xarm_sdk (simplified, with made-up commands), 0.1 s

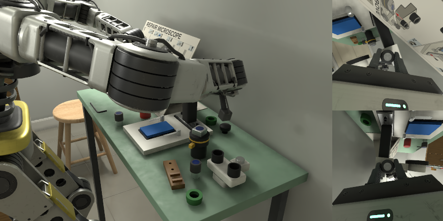R 466 -157 161, 8 87 -48, -95 -8 -31, 35. L 458 -37 158, 34 -84 -42, 84 7 53, 35. Base. Camera 78 -847 484, 36 82 -44, 92 -40 -1
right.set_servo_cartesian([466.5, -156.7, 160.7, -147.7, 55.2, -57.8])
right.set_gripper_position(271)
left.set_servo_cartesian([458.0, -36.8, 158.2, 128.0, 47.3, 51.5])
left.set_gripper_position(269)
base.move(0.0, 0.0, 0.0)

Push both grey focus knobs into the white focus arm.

right.set_servo_cartesian([466.1, -154.1, 160.4, -147.6, 55.2, -57.7])
right.set_gripper_position(0)
left.set_servo_cartesian([457.7, -38.5, 158.2, 127.9, 47.3, 51.5])
left.set_gripper_position(193)
base.move(-0.2, 0.0, 0.0)
